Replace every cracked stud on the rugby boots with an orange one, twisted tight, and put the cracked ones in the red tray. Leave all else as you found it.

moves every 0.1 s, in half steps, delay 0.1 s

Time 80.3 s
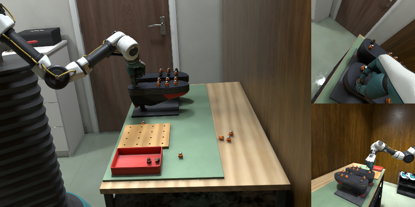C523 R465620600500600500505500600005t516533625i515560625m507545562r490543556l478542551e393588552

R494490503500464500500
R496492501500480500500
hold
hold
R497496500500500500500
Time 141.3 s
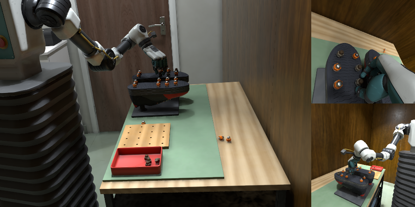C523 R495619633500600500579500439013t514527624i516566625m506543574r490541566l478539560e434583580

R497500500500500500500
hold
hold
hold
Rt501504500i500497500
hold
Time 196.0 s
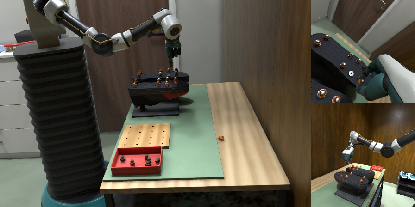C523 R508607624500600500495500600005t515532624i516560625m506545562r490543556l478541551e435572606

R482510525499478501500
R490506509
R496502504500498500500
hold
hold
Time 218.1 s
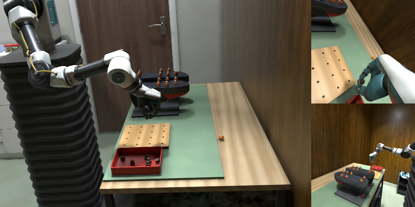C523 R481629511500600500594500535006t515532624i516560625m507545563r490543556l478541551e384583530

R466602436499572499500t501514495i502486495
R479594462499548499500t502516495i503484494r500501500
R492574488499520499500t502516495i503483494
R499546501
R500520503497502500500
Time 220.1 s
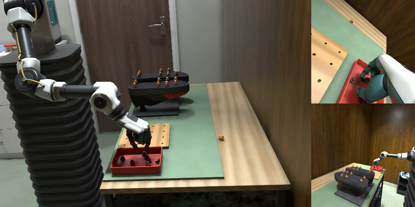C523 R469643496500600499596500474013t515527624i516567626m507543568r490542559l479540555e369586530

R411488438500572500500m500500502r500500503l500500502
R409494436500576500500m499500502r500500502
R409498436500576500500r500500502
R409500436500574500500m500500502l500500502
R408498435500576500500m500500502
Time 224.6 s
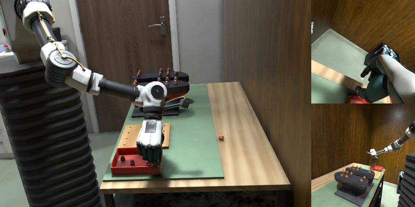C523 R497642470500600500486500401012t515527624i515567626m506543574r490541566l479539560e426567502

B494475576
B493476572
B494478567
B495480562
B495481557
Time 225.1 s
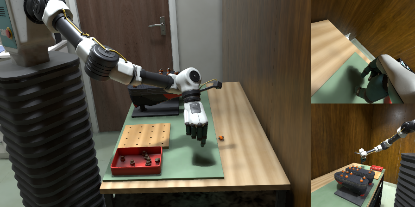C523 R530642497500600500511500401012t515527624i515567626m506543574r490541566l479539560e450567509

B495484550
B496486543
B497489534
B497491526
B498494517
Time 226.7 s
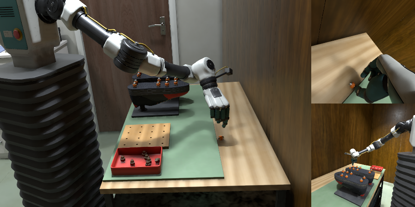C523 R551642526500600500532500405012t515527624i515567626m506543574r490541566l479539560e470567520

hold
R495518494500506500500
R493538490500512500500
R492544494500510500500
R496534501
R496532501
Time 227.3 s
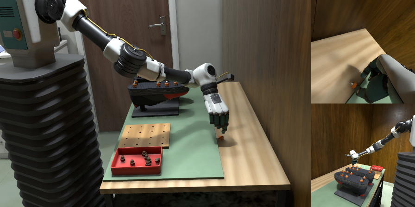C523 R550649525499600500526500404012t515527624i515567626m506543574r490541566l479539560e469573526

R496530501
R497522500
R497514500
R496508501
R496504501
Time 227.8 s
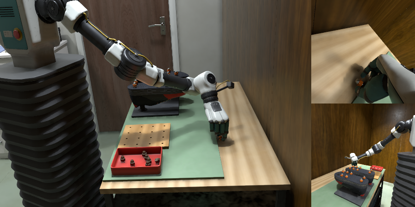C523 R550657524499600500526500404012t515527624i515567626m506543574r490541566l479539560e468579535

hold
hold
Rt500504500i501493500
hold
Rt500504500i501493499
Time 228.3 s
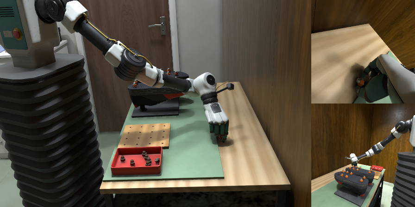C523 R550657524500600500526500404008t515530624i515563626m506543574r490541566l479539560e468579536

Rt500504500i501492499
Rt500502500i501495499
Rt500508498i501491497m500500498r500500498l500501498
Rt501513496i502486495m500500497r500500497l500500497
Rt501515495i502486495m500500497l501500497
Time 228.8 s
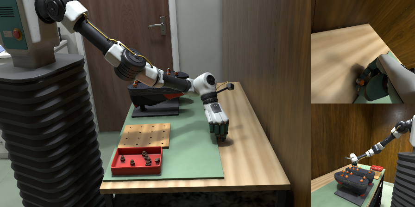C523 R550658524500600500526500404005t515531625i516559625m506543572r490541564l479539558e468579536

R497494503t502515495i503485495m500500497r500500497l501500497
R497486503m500500497r500500497
R496476501i502485495m500500497l500500498
R497466500m500500497r500500497l500500498
R496462501
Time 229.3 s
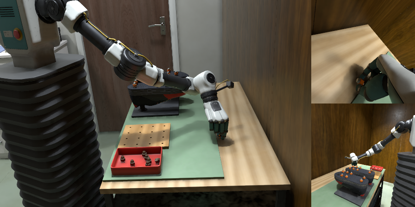C523 R550655525500600500526500404005t515532624i516559626m507544568r490540560l479539555e468578533

R497460500m500500497r500501497l500501498
R497460500
R499464501m500500497l500501498
R497474503m500501498r499501499
R496484501
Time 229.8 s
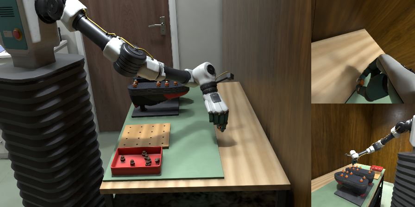C523 R550646525500600500526500404005t515532624i516559626m507544564r490541557l478541552e469571524

hold
Rm500501499r500501499l500501499
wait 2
R499486501
R499476501
R499476501
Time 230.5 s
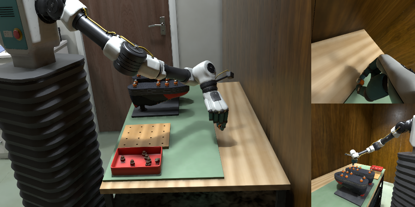C523 R550644525500600500526500404006t515532624i516559626m507545563r490543556l478542551e470568522

R496486501
R496492501
hold
hold
hold
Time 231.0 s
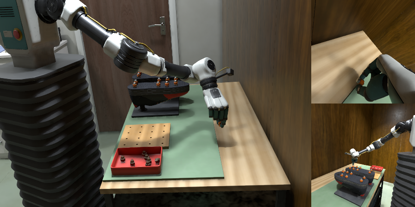C523 R550642525500600500526500404006t515532624i516559626m507545563r490543556l478542551e471567521

B496500495
B483501482
B467502465
B457502454
B454503451
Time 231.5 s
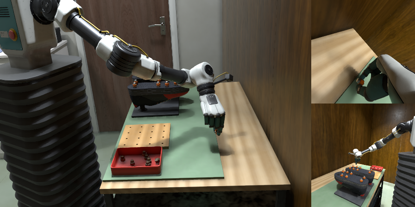C523 R541643505499600499519499402006t515532624i516559626m507545563r490543556l478542551e463566509

B459503457
B473501471
hold
hold
hold
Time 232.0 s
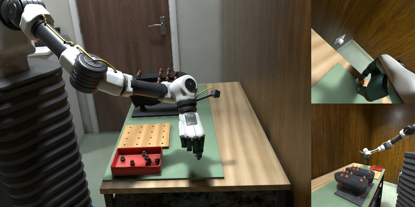C523 R523642473500600500508500400006t515532624i516559626m507545563r490543556l478542551e444568485

hold
hold
hold
hold
hold
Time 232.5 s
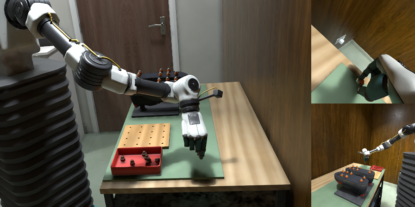C523 R523642473500600500508500400006t515532624i516559626m507545563r490543556l478542551e444567484

hold
hold
R496496528500488500500
R493496558500474500500
R492496592499460499500
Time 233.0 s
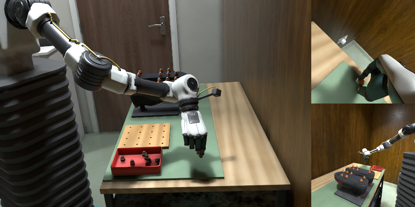C523 R523642479500600500517500402006t515532624i516559626m507545563r490543556l478542551e443567483

R492498616500448500500
R491500630500442500500
R491500635500440500500
R492500634500440500500
R494500630501442499500
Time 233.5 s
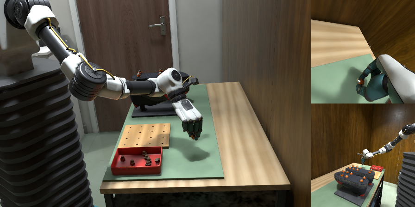C523 R521643508500600499559500419006t515532624i516559626m507545563r490543556l478542551e438576487

R494500606501454499500
R494500576500466500500
R497498544500480500500
R496498520500490500500
hold
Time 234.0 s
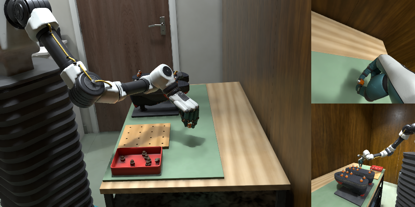C523 R521643529500600499582499443006t515532624i516559626m507545563r490543556l478542551e433587497

hold
R499496501503500500500
hold
hold
R500498500
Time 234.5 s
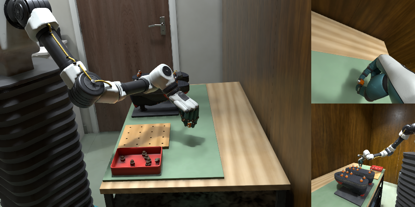C523 R521643529500600500582500443006t515532624i516559626m507545563r490543556l478542551e433586497

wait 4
R497498500
hold
hold
hold
R499498499507500493500
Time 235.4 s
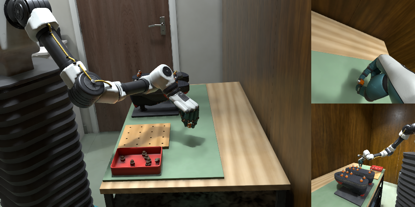C523 R521643529500600500582500443006t515532624i516559626m507545563r490543556l478542551e433586496

R497498497519500485500
R495502494529500479500
R493504493538500473500
R492508494542500472500
R493512495544500471500
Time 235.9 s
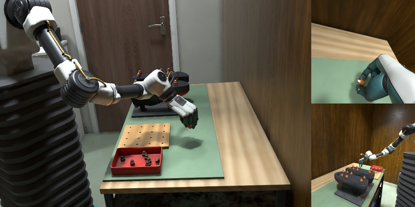C523 R521644528517596523582499443006t515532624i516559626m507545563r490543556l478542551e429578481

R494516497544500471500
R494520497540500472500
R494524497532500479500
R496528498523498484500
R497528500513498491500
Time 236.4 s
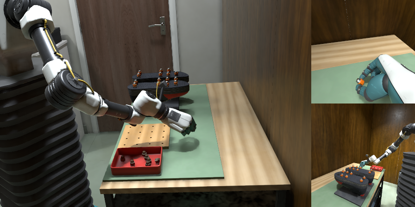C523 R520649528537577552582500443006t515532624i516559626m507545563r490543556l478542551e422579478

R499526501507500496500
R500520503
R499514501
R497506503
hold
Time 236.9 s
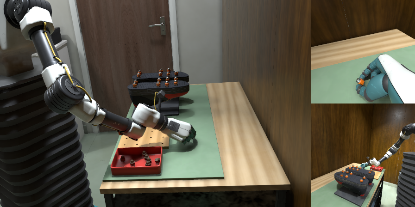C523 R520655528539573556582500443006t515532624i516559626m507545563r490543556l478542551e420583481

R500496503
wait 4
R503496503
hold
hold
hold
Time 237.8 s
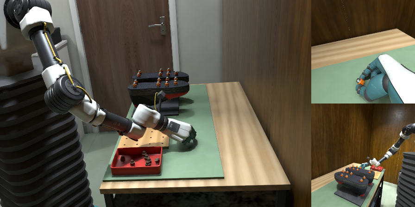C523 R520655528539573556582500443006t515532624i516559626m507545563r490543556l478542551e420583481

hold
hold
R500500503
hold
R497500503
R499496501
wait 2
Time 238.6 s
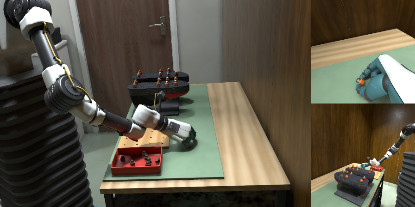C523 R520655528539573556582500443006t516532624i516559626m507545563r490543556l478542551e420583481

hold
hold
hold
Rt500508498i501492498
Rt500501500i500499500
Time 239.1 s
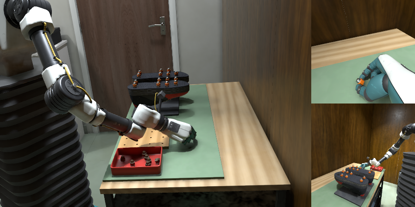C523 R520655528539573556582500443006t516532624i515560626m507545563r490543556l478542551e420583481

Rt500498500i500502500
R499498501t500496500i500503500
Rt500496500i499504500
Ri499503500
Rt500499500i500504499m500500502r500498502l500499501
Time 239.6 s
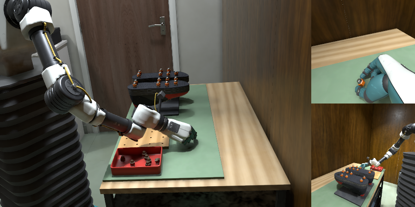C523 R520655528539573556582500443012t515527624i515563626m507545563r490543556l478542551e420583481

Rt500501500i500504499
Rt500501500m500500503r500499502l500499501
Ri500501500r500500502l500500501
R500494503m500500502l501500501
R498486504m500500502r500500502l501500502
R498478504i500499500r500499503
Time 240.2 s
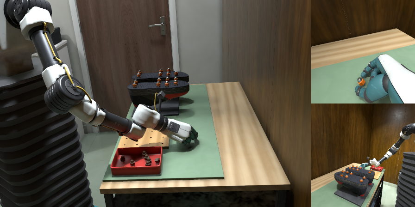C523 R520655528539573556582500443014t515528624i515568625m507545566r490541559l478541552e420583481

R498472504499500501500m500498505r500498503l501499505
R501470504494500503500m499499505r500499503
R501470504485500508500m499500503l500499504
R503470506478500515500m500500502r500500502
R504470507469500520500m500500502r500500502l500500502
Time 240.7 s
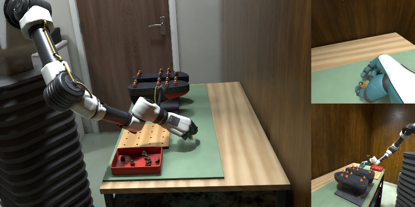C523 R520649528537577553582500443013t515528624i515567625m506544571r490539563l479539558e422579477

R502474509463500525500
R504478510458500528500m500500502r500501501
R505480512455500530500r500501501
R505484512456500529500
R502488511460500528500
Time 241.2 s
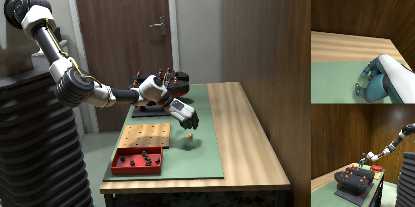C523 R521644529515597520582500443012t515528624i515567625m506544574r490540566l479539560e431581486

R502492509468502521500
R501494507477502516500
R500496503488500508500
hold
hold
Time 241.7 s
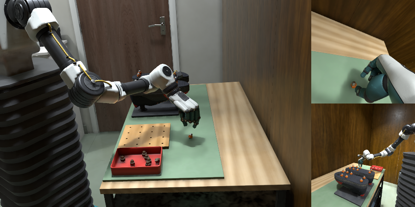C523 R521643529500600500582500443012t515528624i515567625m506544574r490540566l479539560e433586497

hold
hold
hold
R500498500500526500500
R500498497499546501500
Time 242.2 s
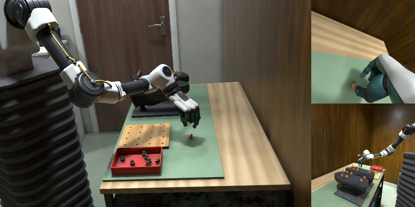C523 R521643529500600500578500438012t515528624i515567625m506544574r490540566l479539560e434587499

R500498500494536505500
R500498503488514511500
R503502506481502518500
R504504504478500523500
R503508506475500526500
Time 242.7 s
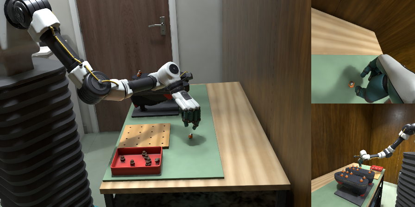C523 R521644529490599491567500426012t515528624i515567625m506544574r490540566l479539560e437590511

R503510506475500526500
R504514507476500524500
R503518506478500523500
R501522504482500519500
R499522501485500513500
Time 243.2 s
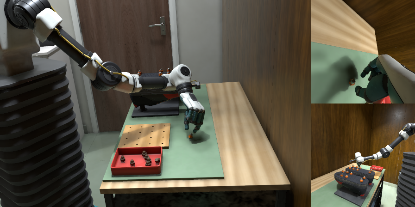C523 R522648529467590471567500426012t515528624i515567625m506544574r490540566l479539560e444587533

R497522500493500507500
R496522501497500503500
R497516500
R497512500
R497506500
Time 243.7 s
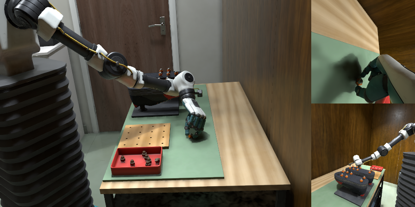C523 R522655529463587467567500426012t515528624i515567625m506544574r490540566l479539560e450580546

R494502500
hold
Rt500499500
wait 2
Rt500504500i500496500
hold
R496492498i500495500
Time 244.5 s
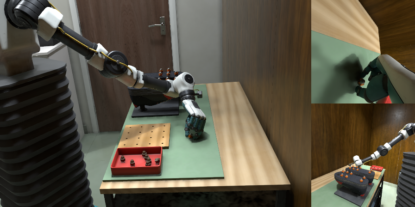C523 R522655529463587467567500426010t515529624i515566625m506544574r490540566l479539560e450580547

R496486498t500504500i500495500
R497478500i500495500
R496472498t500501499i500497499
R496468498504500496500t501507498i501493497m500500498r500500499l500500499
R494468497508500490500t502513496i502488496m500500497r500500497l501500497
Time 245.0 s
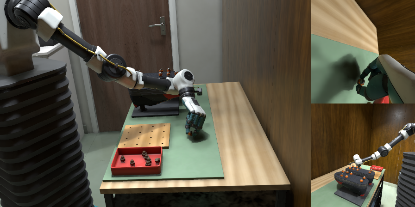C523 R522651529464588468567500426006t515531624i515561625m506544574r490540566l479539559e447584541

R494468497512500486500t502514496i502488496m500500497
R493472495518500481500t502514496i502488496m500500497r500500497
R493476495522500477500i502487496m500500497r500500497l500500498
R492478494524500476500m500500497l500500498
R493480495525500474500m500500497r500500497l500500498
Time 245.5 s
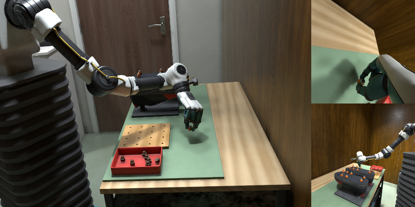C523 R521646529479596480567500426005t515533624i516560625m507544569r490540561l479539556e441589526

R493484495524500473500m500500497r500500497l501501498
R493490498522500477500
R494494500518500484500m500500497r500501498l500501498
R497494500512500489500
hold
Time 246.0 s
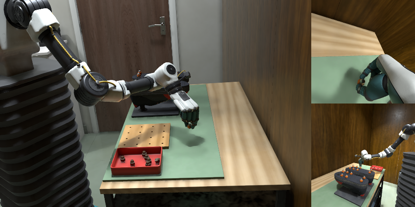C523 R521643529499600500567500426005t515532624i516560625m507544565r490541558l479541552e435589505

R499496501501500499500m500501498r499501499l500501499
hold
hold
R498490510500484500500i502488496r500501499l500500499
R496482522500466500500
R497474535499446499500
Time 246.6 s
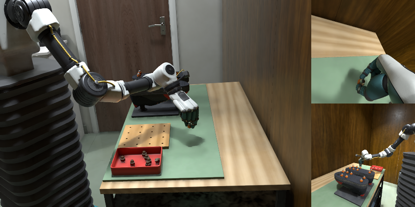C523 R521642530500600500573500431005t515533624i516560625m507545563r490542556l478542551e434588501

R498468545500434500500
R496464549500426500500
R496464552500422500500
R496464552500422500500
R498462551501422501500
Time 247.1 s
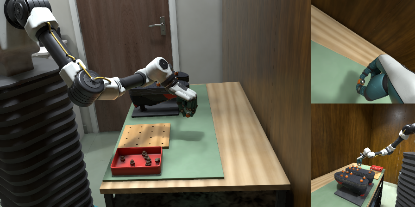C523 R520635541500600499598500480005t515533624i516560625m507545563r490542556l478542551e435583492

R498462551503422500500
R498462554503422500500
R498464554500424500500
R498464554500424500500
R499462552501424501500
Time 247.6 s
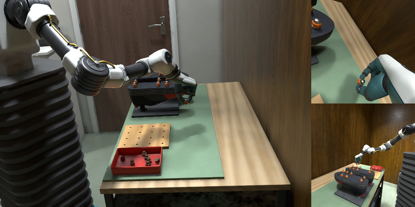C523 R520627554500600499587500549005t515533624i516560625m507545563r490542556l478542551e442570485

R498462551501424501500
R499462552500422500500
R499462552500422500500
R498462554501422501500
R496464552501422501500
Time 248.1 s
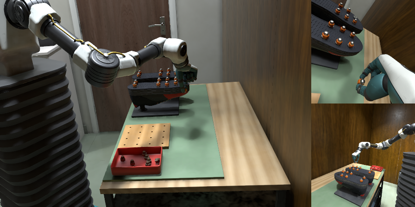C523 R520618567500600499536501593005t515533624i516560625m507545563r490542556l478542551e451568494

R496464555500420500500
R496466555500422500500
R496470555500424500500
R496476552500426500500
R495488542499440499500
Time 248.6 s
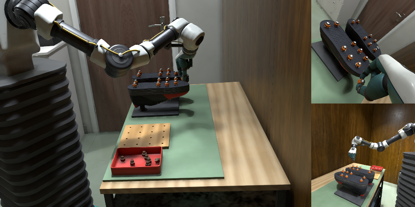C523 R520609583500600500460499592005t515533624i516560625m507545563r490542556l478542551e461568533

R493498528499456499500
R494502511499474499500
R496500501500488500500
R496498498
R496498498499500499500
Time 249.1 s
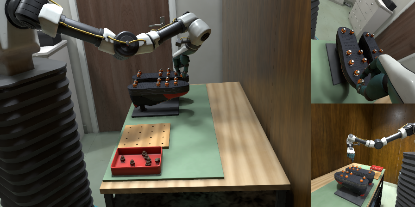C523 R520609588500600501436499577005t515533624i516560625m507545563r490542556l478542551e463562546

hold
hold
hold
hold
hold
R493496495
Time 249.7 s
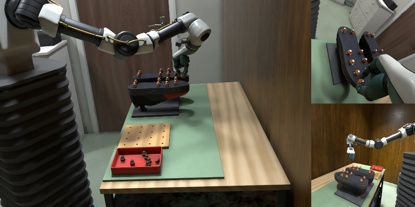C523 R520610588500600500436500577005t515533624i516560625m507545563r490542556l478542551e463563546

hold
hold
hold
B502500502
B508502510
